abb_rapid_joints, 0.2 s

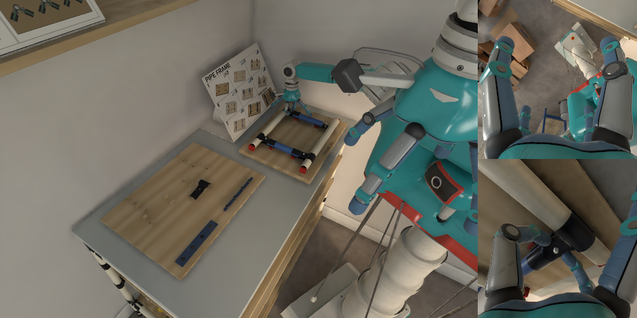R joints -49 44 52 65 68 -86 87, -128 -743 840, -5 11 -99, -92 -38 0, 24, tips 0 -20 111, 98 0 106, 0 17 111, -98 0 106. L joints 132 18 -76 41 -57 115 -31, 416 -17 1391, 0 0 -100, 0 -100 0, 126, tips 0 73 123, 73 0 123, 0 -73 123, -73 0 123. Torso joints 522. Base. Camera 679 60 1616, -39 -60 -70, -84 54 0
T_ROB_R: MoveAbsJ [-49.4,44.4,52.2,65.1,67.6,-85.7,86.8], vmax, fine, tool0;
T_ROB_R: g_MoveTo 23.6;
T_ROB_R: Set_thumb [0.0,-19.7,110.9];
T_ROB_R: Set_index [98.4,0.0,106.1];
T_ROB_R: Set_middle [0.0,17.3,110.9];
T_ROB_R: Set_ring [-98.2,0.0,106.3];
T_ROB_L: MoveAbsJ [132.2,18.5,-76.0,41.0,-56.7,115.0,-30.9], vmax, fine, tool0;
T_ROB_L: g_MoveTo 126.1;
T_ROB_L: Set_thumb [0.0,72.7,123.1];
T_ROB_L: Set_index [72.8,0.0,123.1];
T_ROB_L: Set_middle [0.0,-72.8,123.1];
T_ROB_L: Set_ring [-72.8,0.0,123.1];
Set_torso [522.2];
Set_base [0.0,0.0,0.0];

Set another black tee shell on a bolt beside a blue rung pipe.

T_ROB_R: MoveAbsJ [-49.5,44.4,52.2,65.1,67.6,-85.7,86.8], vmax, fine, tool0;
T_ROB_R: g_MoveTo 26.7;
T_ROB_R: Set_thumb [0.0,-21.7,110.9];
T_ROB_R: Set_index [98.5,0.0,105.9];
T_ROB_R: Set_middle [0.0,19.3,110.8];
T_ROB_R: Set_ring [-98.4,0.0,106.1];
